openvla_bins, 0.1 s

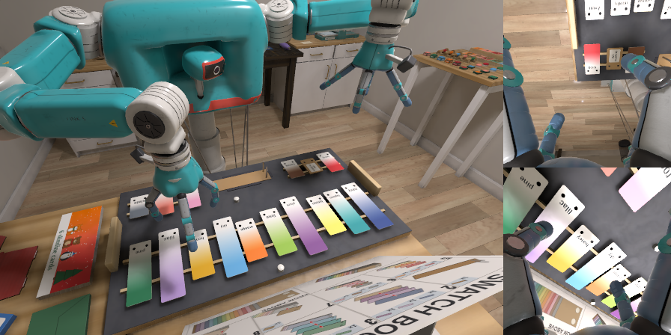R -129 83 476, 0 75 66, 95 -21 23, 92, tips 0 -55 123, 96 0 108, 0 51 123, -96 0 108. L 263 -165 568, 0 75 66, -49 57 -66, 92, tips 0 55 124, 95 0 109, 0 -51 123, -96 0 109. Base. Camera 495, -1 -76 -65

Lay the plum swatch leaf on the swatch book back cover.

119 146 129 128 128 128 153 128 130 128 128 128 128 128 126 128 128 128 128 120 143 127 128 103 106 154 128 125 128 128 128 128 128 131 128 128 128 128 128 128 128
